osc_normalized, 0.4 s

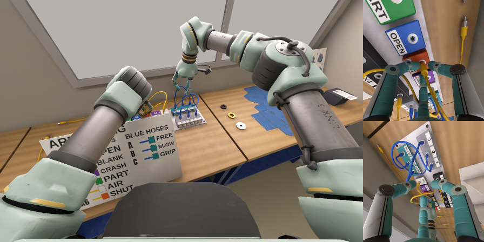R 643 -11 253, 17 11 -98, -80 59 -8, 37, tips 0 -26 146, 23 14 146, -23 13 147. L 680 229 63, 17 -9 -98, 84 53 10, 19, tips 0 19 145, 15 -8 144, -14 -8 144. Base. Head 0 46. Camera 109 1 577, 69 0 -72, 0 -100 0

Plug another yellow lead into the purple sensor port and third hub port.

[0.000, 0.000, 0.000, 0.000, 0.000, 0.000, 0.48, 0.000, 0.000, 0.000, 0.000, 0.000, 0.000, 0.000, 0.000, 0.000, 0.001, 0.000, 0.003, 0.000, 0.000, 0.000, 0.46, 0.000, 0.006, 0.001, 0.008, -0.004, -0.001, -0.008, -0.005, 0.004, 0.000, 0.000, 0.000, 0.000, 0.000]
